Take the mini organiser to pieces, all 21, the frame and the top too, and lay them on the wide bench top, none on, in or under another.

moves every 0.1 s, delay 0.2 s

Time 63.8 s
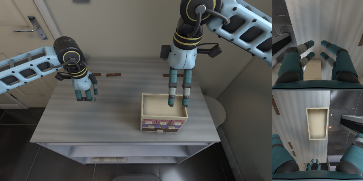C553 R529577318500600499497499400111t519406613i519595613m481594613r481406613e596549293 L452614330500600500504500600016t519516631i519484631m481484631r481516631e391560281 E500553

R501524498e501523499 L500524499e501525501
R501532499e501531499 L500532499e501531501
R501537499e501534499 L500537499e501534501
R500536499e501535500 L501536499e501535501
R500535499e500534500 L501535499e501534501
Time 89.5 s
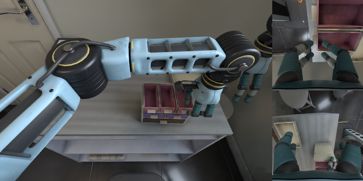C553 R582590324500600499497499400111t519429629i519571629m481571629r481429629e619551260 L545599306500600500503500600019t519518631i519482631m481482631r481518631e469546296 E500553

Lt500494500i500505500m500505500r500495500
hold
Lt500496500i500505500m500505500r500495500
Lt500496500i500505500m500505500r500495500
Lt500499500i500502500m500505500r500495500
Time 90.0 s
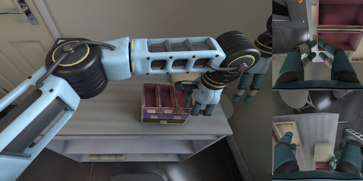C553 R582590324500600499497499400111t519429629i519571629m481571629r481429629e619551260 L545599306500600500503500600002t519508631i519489631m481489631r481511631e469546296 E500553

Lt500498499i500503499m500502499r500498499
Lt500490495i500515493m500513494r500487494
Lt500483490i500525485m500523485r500477485
Lt500480488i500530480m500528481r500472481
hold
Lt500481489
Li500529481
L499498499
L499497499t500483491i500527483m500525484r500475484
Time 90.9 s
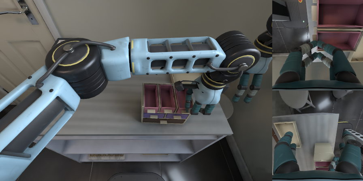C553 R582590324500600499497499400111t519429629i519571629m481571629r481429629e619551260 L545599306500600500503500600000t519504630i519493631m481495630r481505630e469546296 E500553

L499500499t500490495i500521488m500519489r500481489
Lt500490495m500520488r500480488
Lt500489494i500522487m500521487r500479487
hold
Lt500488494i500524486m500523486r500477486
Lt500487493i500525485m500524485r500476485
Li500525484m500524484r500476484
L499499500t500491495i500521488m500520488r500480488
L500497500500501499500t500502500i500507496m500506496r500494496
L500496501t500514502i500492500m500491500r500509500
Lt500516503i500489501m500488501r500512501
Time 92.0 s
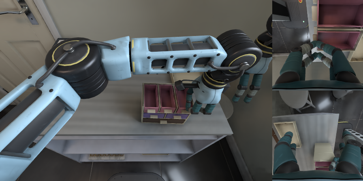C553 R582590324500600499497499400111t519429629i519571629m481571629r481429629e619552260 L545598306499600500503500600000t519502628i519494630m481495630r481505630e469546296 E500553

L499498500
L499499499500500500500t500506501
hold
hold
Li500499500
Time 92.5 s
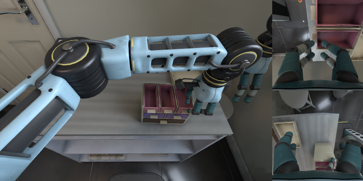C553 R582590324500600499497499400111t519429629i519571629m481571629r481429629e619551260 L546597306500600500504500600017t519517631i519484631m481483631r481517631e469545296 E500553

L499501499
L499503499
L499505499
L499505499
L499506499
L498506499
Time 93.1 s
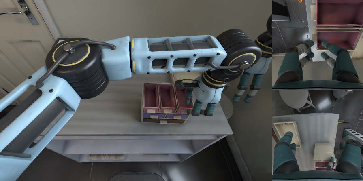C553 R582590324500600499497499400111t519429629i519571629m481571629r481429629e619551260 L546599306500600500504500600018t519517631i519483631m481483631r481517631e469546296 E500553

L498506499
L498505499
L498504499
L499499499
hold
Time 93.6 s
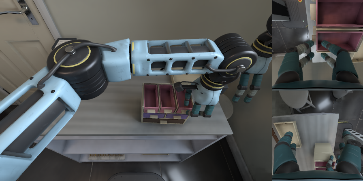C553 R582590324500600499497499400111t519429629i519571629m481571629r481429629e619551260 L546600306500600500504500600017t519517631i519484630m481483631r481517631e469547296 E500553

Li500498501
hold
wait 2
Lt500495500i500504500m500504500r500496500
hold
Lt500495500i500505500m500505500r500496500
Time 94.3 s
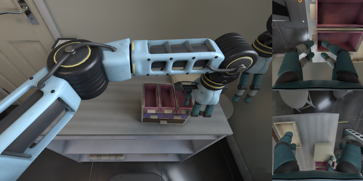C553 R582590324500600499497499400111t519429629i519571629m481571629r481429629e619551260 L546600306500600500504500600018t519517631i519483631m481483631r481517631e469547296 E500553

Lt500495500i500505500m500505500r500496500
Lt500495500i500505500m500505500r500496500
Lt500495500i500501500m500505500r500496500
Lt500495500i500500499m500505500r500496500
Lt500496500m500505500r500496500
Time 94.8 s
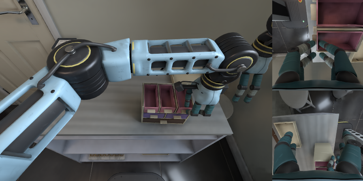C553 R582590325500600499497499400111t519429629i519571629m481571629r481429629e619551260 L546600306500600499504501600007t519510631i519487631m481489631r481512631e469547296 E500553

Lt500500499m500504500r500496500
Li500500501r500495500
Lt500495498i500507498m500506497r500494497
Lt500489496i500514495m500514493r500487493
Lt500485493i500521490m500520488r500481488
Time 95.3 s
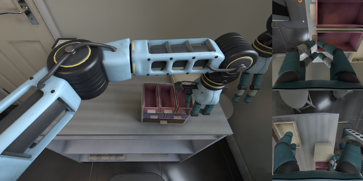C553 R582590324500600499497499400111t519429629i519571629m481571629r481429629e619551260 L546600306500600500504500600005t519507631i519486631m481494632r481507632e469547296 E500553

hold
Lr500482490
Lt500492496i500515494m500513493r500488494
L499498498t500500501i500504499m500503499r500497499
L498496495t500505502i500499500m500498500r500502500
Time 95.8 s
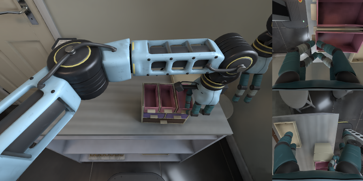C553 R582590325500600499497499400111t519429629i519571629m481571629r481429629e619551260 L546600306500600499504501600000t519502629i519485631m481495630r481506630e469547296 E500553

L498495494t500507502i500497500m500496500r500503500
L498496494t500510501i500493500m500492500r500506500
L499497496t500520500i500484499m500483500r500515500
L499498497t500517500i500489499
Lt500511500i500497499r500512500
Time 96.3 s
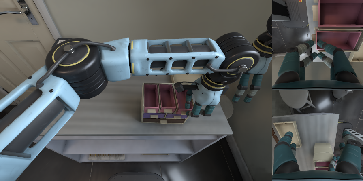C553 R582590324500600499497499400111t519429629i519571629m481571629r481429629e619551260 L545599305500600500504500600009t519508630i519482632m481491631r481509630e468546296 E500553

hold
hold
hold
L499501499
L499503499
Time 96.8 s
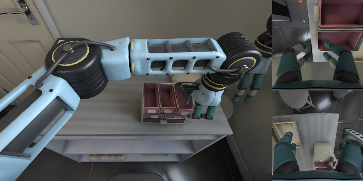C553 R582590324500600499497499400111t519429629i519571629m481571629r481429629e619551260 L545599305500600500504500600033t519524631i519475631m481476631r481524631e468546296 E500553

L499505498
L499506498
L499506498
L498506499
L498506499
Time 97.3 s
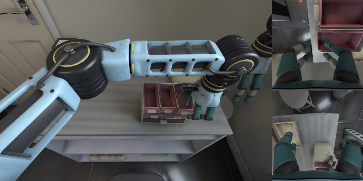C553 R582590324500600499497499400111t519429629i519571629m481571629r481429629e619551260 L545600304500600500504500600032t519524631i519475631m481476631r481524631e469547296 E500553

L498505499
L499504498
hold
hold
hold
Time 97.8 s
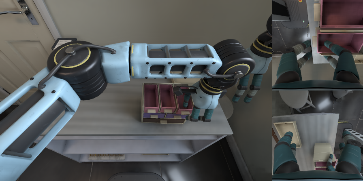C553 R582590324500600499497499400111t519429629i519571629m481571629r481429629e619551260 L545603304500600500504500600032t519524631i519475631m481476631r481524631e468548296 E500553

Lt500498500i500502500m500502500r500499500
Lt500496500i500504500m500505500r500496500
Lt500496500i500504500
Lt500496500i500504500m500504500r500496500
Lt500496500i500504500m500504500r500496500
Lt500496500i500504500m500504500r500496500
Lt500496500i500504500m500504500r500496500
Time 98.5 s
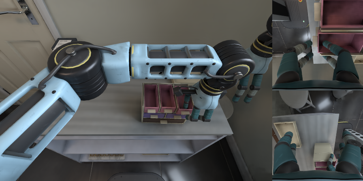C553 R582590324500600499497499400111t519429629i519571629m481571629r481429629e619551260 L545603304500600500504500600025t519520631i519479631m481480631r481521631e468548296 E500553

Lt500496500i500504500m500504500r500496500
Lt500496500i500504500m500504500r500496500
Lt500496500i500504500m500504500r500496500
Lt500496500i500505500m500504500r500496500
Lt500501500i500499500m500504500r500496500
